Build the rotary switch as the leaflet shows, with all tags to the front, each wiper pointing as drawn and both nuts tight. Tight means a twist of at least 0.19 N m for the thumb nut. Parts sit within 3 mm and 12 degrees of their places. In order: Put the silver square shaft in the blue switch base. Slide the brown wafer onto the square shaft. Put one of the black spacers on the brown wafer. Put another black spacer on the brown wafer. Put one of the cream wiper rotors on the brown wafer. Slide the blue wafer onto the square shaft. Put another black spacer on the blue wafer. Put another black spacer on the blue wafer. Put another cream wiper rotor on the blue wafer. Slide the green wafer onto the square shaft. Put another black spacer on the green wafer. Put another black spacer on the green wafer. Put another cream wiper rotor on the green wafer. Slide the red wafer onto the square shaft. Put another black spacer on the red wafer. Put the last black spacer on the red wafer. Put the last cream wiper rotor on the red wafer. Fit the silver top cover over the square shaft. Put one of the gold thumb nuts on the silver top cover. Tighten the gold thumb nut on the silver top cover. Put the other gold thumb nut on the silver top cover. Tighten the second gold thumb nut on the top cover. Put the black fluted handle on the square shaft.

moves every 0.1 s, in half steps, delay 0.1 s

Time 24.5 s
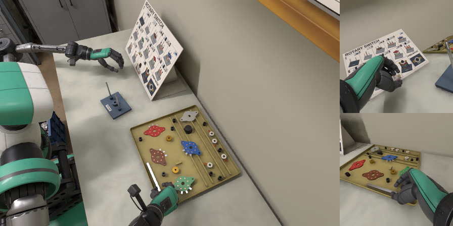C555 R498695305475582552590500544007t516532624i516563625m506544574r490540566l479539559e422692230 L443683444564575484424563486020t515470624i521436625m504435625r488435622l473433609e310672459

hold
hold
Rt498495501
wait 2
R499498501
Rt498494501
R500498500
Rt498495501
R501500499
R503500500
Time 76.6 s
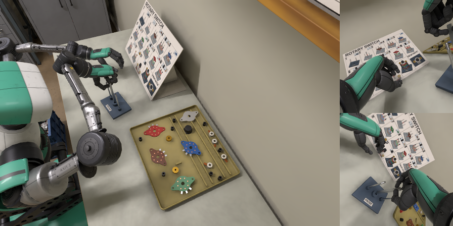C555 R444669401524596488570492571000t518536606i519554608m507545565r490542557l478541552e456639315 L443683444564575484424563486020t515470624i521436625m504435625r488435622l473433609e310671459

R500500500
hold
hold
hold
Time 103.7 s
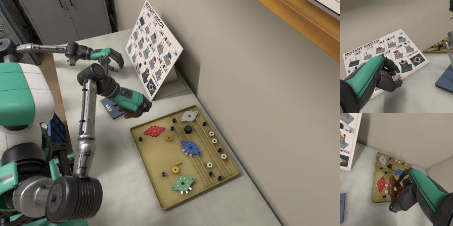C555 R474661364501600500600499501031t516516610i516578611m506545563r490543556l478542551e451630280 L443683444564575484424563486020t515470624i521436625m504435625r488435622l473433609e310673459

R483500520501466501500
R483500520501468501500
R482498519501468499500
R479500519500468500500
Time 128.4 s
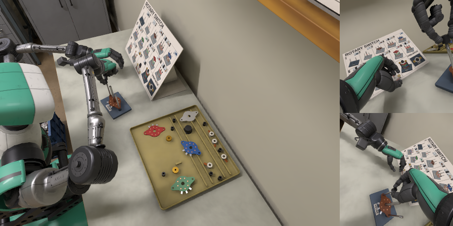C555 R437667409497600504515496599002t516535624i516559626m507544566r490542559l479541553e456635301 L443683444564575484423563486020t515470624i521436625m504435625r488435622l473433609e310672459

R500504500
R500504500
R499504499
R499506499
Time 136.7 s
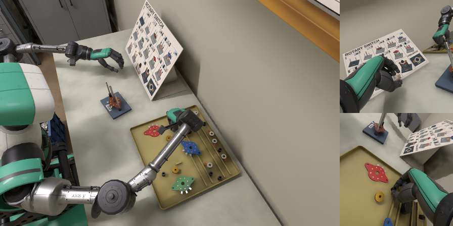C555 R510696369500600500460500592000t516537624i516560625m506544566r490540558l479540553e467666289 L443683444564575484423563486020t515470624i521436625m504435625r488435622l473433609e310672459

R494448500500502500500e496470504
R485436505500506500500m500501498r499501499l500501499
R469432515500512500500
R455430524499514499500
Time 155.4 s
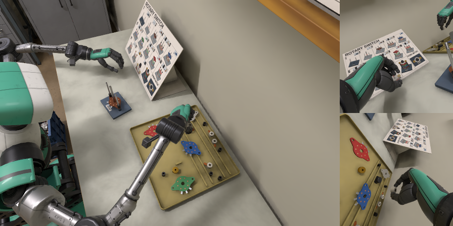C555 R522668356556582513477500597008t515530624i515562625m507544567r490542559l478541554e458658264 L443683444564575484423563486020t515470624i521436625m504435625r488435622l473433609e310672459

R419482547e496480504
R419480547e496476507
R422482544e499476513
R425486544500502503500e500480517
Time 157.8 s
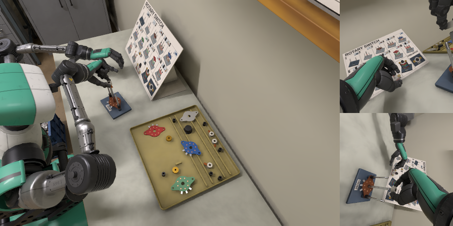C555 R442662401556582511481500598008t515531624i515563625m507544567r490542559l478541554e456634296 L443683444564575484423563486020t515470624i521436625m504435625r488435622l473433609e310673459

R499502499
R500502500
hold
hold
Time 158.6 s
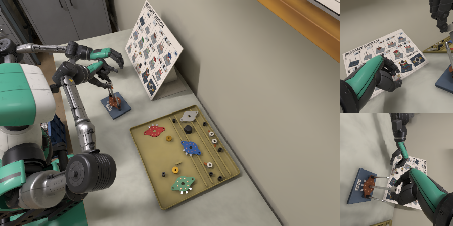C555 R442664401557581508485501599008t515531624i515563625m507544567r490542559l478541554e455634297 L443683444564575484423563486020t515470624i521436625m504435625r488435622l473433609e310673459

R499502501e501504523
R499504499499504499500e506510511
hold
R500502500
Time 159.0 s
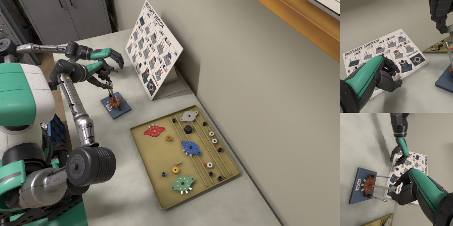C555 R442664401560580502493502600008t515531624i515563625m507544567r490542559l478541554e455634301 L443683444564575484423563486020t515470624i521436625m504435625r488435622l473433609e310673459

hold
R497504500
hold
R500504500
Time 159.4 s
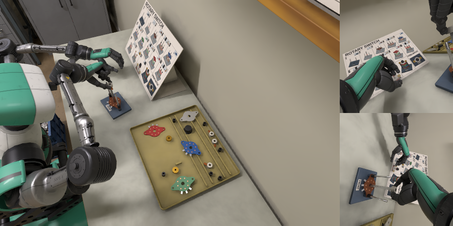C555 R442665401560580502493503600008t515531624i515562625m507544567r490542559l478541554e455634301 L443683444564575484424563486020t515470624i521436625m504435625r488435622l473433609e310673459

R500506500
R500500500t501505499i501495499
Rt501504499
hold
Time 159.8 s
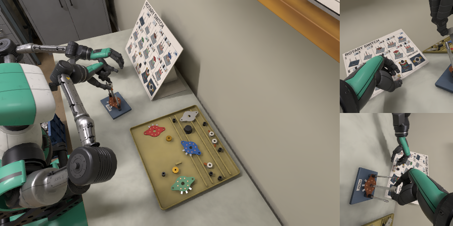C555 R442665401560580502493503600007t515531623i515562625m507544567r490542559l478541554e455634301 L443683444564575484423563486020t515470624i521436625m504435625r488435622l473433609e310673459

hold
Ri500496499
hold
hold
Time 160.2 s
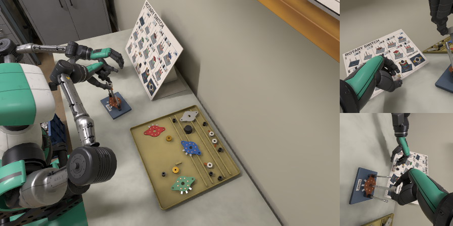C555 R442665401560580502493503600008t515531624i515562625m507544567r490542559l478541554e455634301 L443683444564575484423563486020t515470624i521436625m504435625r488435622l473433609e310673459

R499498499500500492500
R496500499500500483500
R496500499501500484500
hold
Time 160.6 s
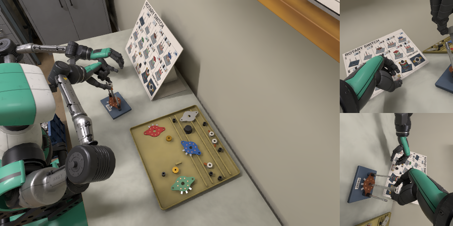C555 R442665401565576502493503600008t515531624i515562625m507544567r490542559l478541554e454633302 L443683444564575484423563486020t515470624i521436625m504435625r488435622l473433609e310673459

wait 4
R499500499
hold
hold
hold
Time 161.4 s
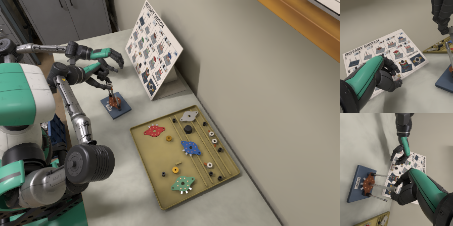C555 R442665401566575502493503600008t515531624i515562625m507544567r490542559l478541554e454632302 L443683444564575484423563486020t515470624i521436625m504435625r488435622l473433609e310673459

hold
R500498500500498503500
R500500500
R500502500
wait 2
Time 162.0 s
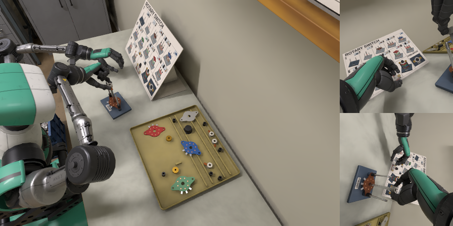C555 R442665401565576503492503600008t515531624i515562625m507544567r490542559l478541554e454633302 L443683444564575484423563486020t515470624i521436625m504435625r488435622l473433609e310673459

R499502499
Rt500504499
R499504499
hold
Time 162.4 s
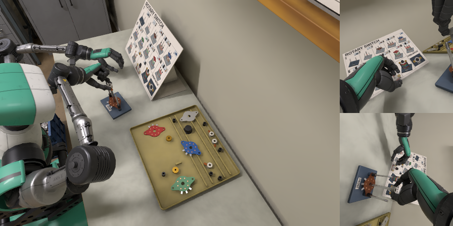C555 R442666401565576503492503600008t515531624i515562625m507544567r490542559l478541554e455633302 L443683444564575484423563486020t515470624i521436625m504435625r488435622l473433609e310673459

R500504500
R500504500
R500506500
R500508500
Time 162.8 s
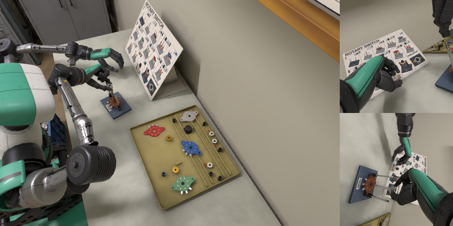C555 R442667401565576503492503600008t515531624i515562625m507544567r490542559l478541554e455633302 L443683444564575484423563486020t515470624i521436625m504435625r488435622l473433609e310673459

hold
hold
hold
R499500499500494500500
R500502497500488500500
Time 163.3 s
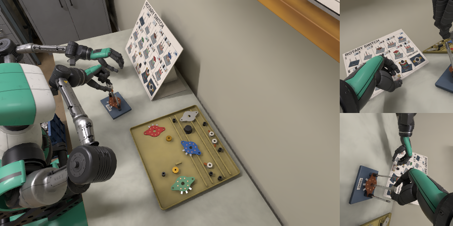C555 R442668401565576503492503600008t515531624i515562625m507544567r490542559l478541554e455634301 L443683444564575484423563486020t515470624i521436625m504435625r488435622l473433609e310673459

R500502497500484500500
R500502497500486500500
R499500499500490500500
R499500499
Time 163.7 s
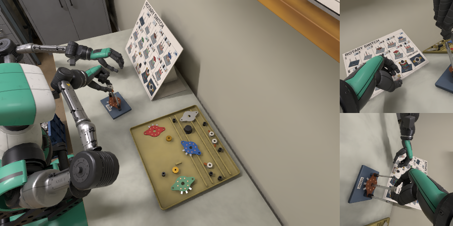C555 R442668401565576509483503599008t515531624i515562625m507544567r490542559l478541554e457636299 L443683444564575484423563486020t515470624i521436625m504435625r488435622l473433609e310673459

hold
hold
Rt499503500
Rt500501500i500499500
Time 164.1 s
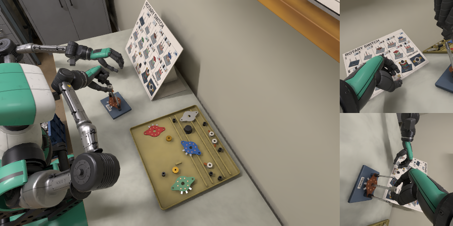C555 R442668401565576510481503598008t515531624i515562625m507544567r490542559l478541554e457637298 L443683444564575484423563486020t515470624i521436625m504435625r488435622l473433609e310673459

Rt500499500i500501500
Ri500502500
Rt501498500i500502500
Rt500497500i500503500
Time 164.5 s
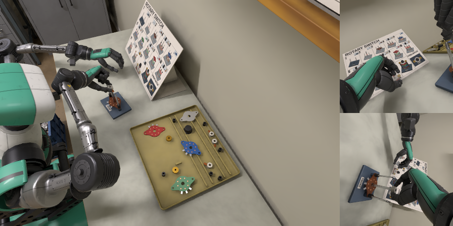C555 R442668401565576510481503598010t515530624i515563625m507544567r490542559l478541554e457637298 L443683444564575484423563486020t515470624i521436625m504435625r488435622l473433609e310673459

Rt500494500i500506500m500500501r500500501l500500501
Rt500488500i500512500m500500502r500499503l500498503
Rt500484500i500516500m499501503r500499505l500499504
Rt500481500i500518500m499499505r500499505
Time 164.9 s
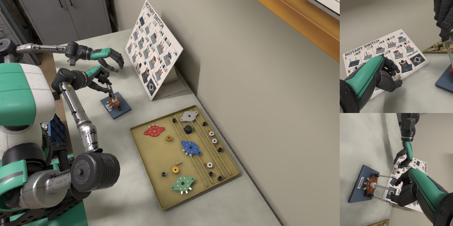C555 R442668401565576510481503598019t515524624i515570625m507544568r490541560l478541555e457637298 L443683444564575484423563486020t515470624i521436625m504435625r488435622l473433609e310673459

Rt500487500m500499505r500499503l501499502
Rm500499504r500500502l501500501
Rl501500501
Rl500500501
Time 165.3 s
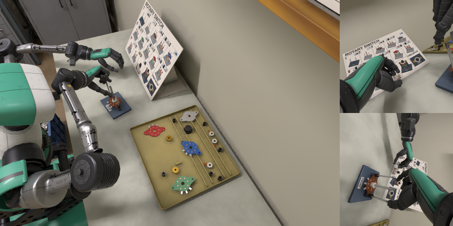C555 R442668401565576510481503598045t515506624i515587625m506543574r490540565l479539558e457637298 L443683444564575484423563486020t515470624i521436625m504435625r488435622l473433609e310673459

hold
hold
R500498500
R500494500
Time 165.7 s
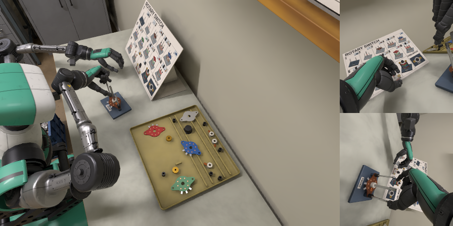C555 R442668401565576510481503598046t515505624i515588625m506544574r490540566l478539559e457637298 L443683444564575484423563486020t515470624i521436625m504435625r488435622l473433609e310673459

R500488500
R500480500
R500476500
R499482499
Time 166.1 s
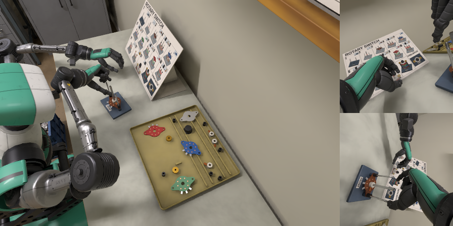C555 R442666401565576510481503598046t515505624i515588625m506544574r490540566l478539559e457636299 L443683444564575484423563486020t515470624i521436625m504435625r488435622l473433609e310673459

Re494492497
hold
hold
R501488499500502500500
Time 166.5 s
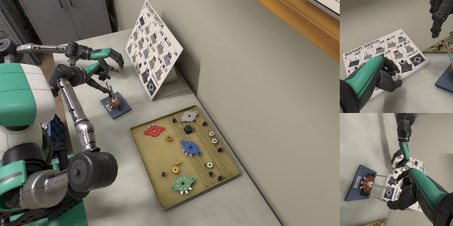C555 R442664401565576510481503598046t515505624i515588625m506544574r490540566l478539559e456635298 L443683444564575484423563486020t515470624i521436625m504435625r488435622l473433609e310673459

R507478496501504501500
R521478487504510504500
R536484477506516506500
R540490475507524510500
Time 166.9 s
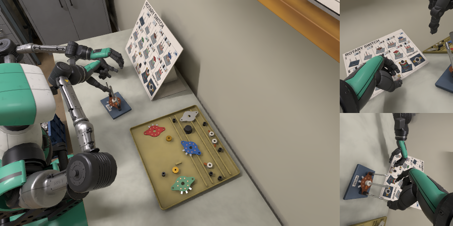C555 R444661399564576509484501599046t515505624i515588625m506544574r490540566l478539559e456635297 L443683445564575484424563486020t515470624i521436625m504435625r488435622l473433609e310673459

R535494481509528511500
R528498485509530511500
R525498485509530511500e496492493
R524498487509530511500e494490494
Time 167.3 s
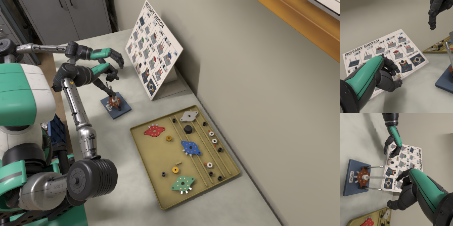C555 R451660395559581502503495600046t515505624i515588625m506544574r490540566l478539559e456636293 L443683444564575484423563486020t515470624i521436625m504435625r488435622l473433609e310673459

R522498488509532511500
R524500490509532511500
R527498489509530511500
R531500482510530512500
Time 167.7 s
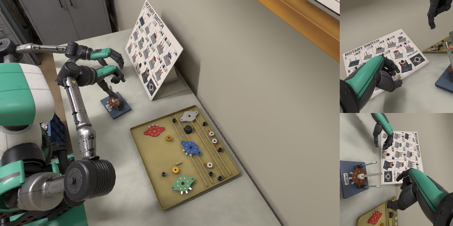C555 R456660392552585495526490596046t515505624i515588625m506544574r490540566l478539559e456634293 L443683444564575484423563486020t515470624i521436625m504435625r488435622l473433609e310673459

R538500475510530512500
R545504471509530511500
R549506469509530511500
R550510468509532511500e501508476
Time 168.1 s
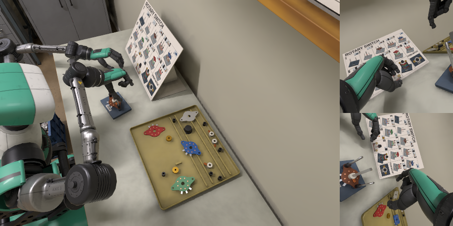C555 R463660387542590491547487587046t515505624i515588625m506544574r490540566l478539559e457636290 L443683444564575484424563486020t515470624i521436625m504435625r488435622l473433609e310673459

R553512465509532511500e501508473
R557516463509530511500
R563516460509530511500
R566522460509530511500
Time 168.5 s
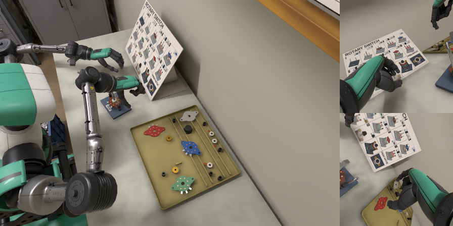C555 R474663380532594489566486574046t515505624i515588625m506544574r490540566l478539559e457638285 L443683444565575484424563486020t515470624i521436625m504435625r488435622l473433609e310673459

R567524462509530511500
R568526457509532511500e504520473
R568526455510532510500e502518472
R567528456512530511500e502520474
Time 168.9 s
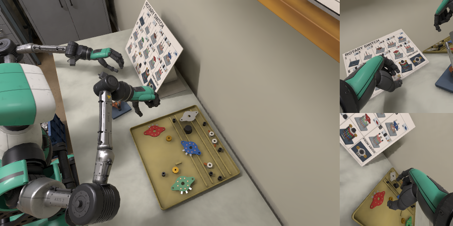C555 R488669372521597489582488556046t515505624i515588625m506544574r490540566l478539559e459643279 L443683444564575484423563486020t515470624i521436625m504435625r488435622l473433609e310673459

R567530459510530512500
R568532457509530511500
R571528457509530511500
R570526456509526508500
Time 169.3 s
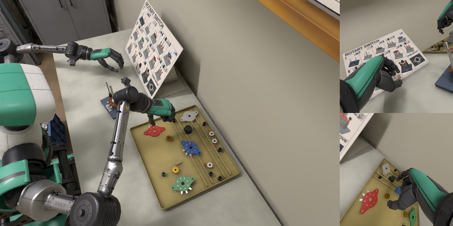C555 R503676362510599493594493534046t515505624i515588625m506544574r490540566l478539559e460649274 L443683445564575484423563486020t515470624i521436625m504435625r488435622l473433609e310673459

R565526457507520507500
R567530456506518506500e501514487
R568534457503516506500
R563532460504514504500
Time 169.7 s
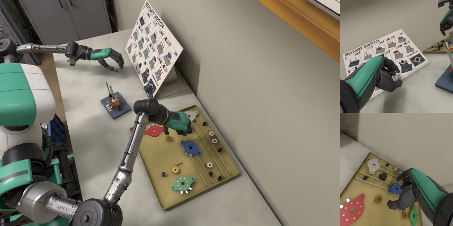C555 R516681354504600497598497520046t515505624i515588625m506544574r490540566l478539559e460652272 L443683444564575484423563486020t515470624i521436625m504435625r488435622l473433609e310673459

R554532466503512503500
R542522474503508503500
R527514484501506501500
R511514491
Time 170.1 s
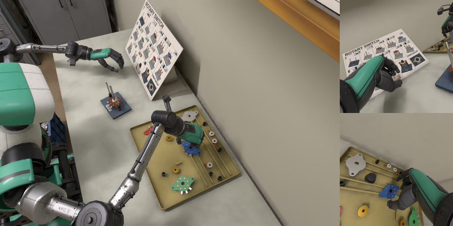C555 R527687347500600499599500512046t515505624i515588625m506544574r490540566l478539559e461655271 L443683444564575484423563486020t515470624i521436625m504435625r488435622l473433609e310673459

R500520497
R497522500
R497518500
R497514500
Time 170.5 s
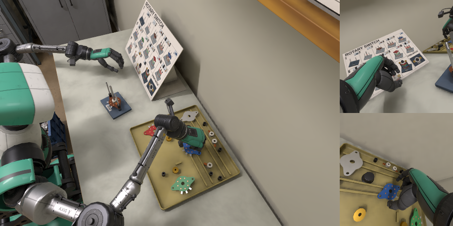C555 R529691346500600499599500510046t515505624i515588625m506544574r490540566l478539559e461657271 L443683444564575484423563486020t515470624i521436625m504435625r488435622l473433609e310673459

R499510499
R500506500
R499504501
hold
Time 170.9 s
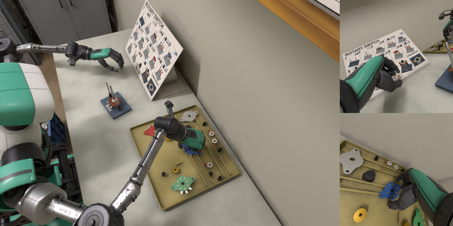C555 R528694346500600499599500510046t515505624i515588625m506544574r490540566l478539559e461658270 L443683444564575484423563486020t515470624i521436625m504435625r488435622l473433609e310673459

hold
hold
R499502499
R499506499
R499510499
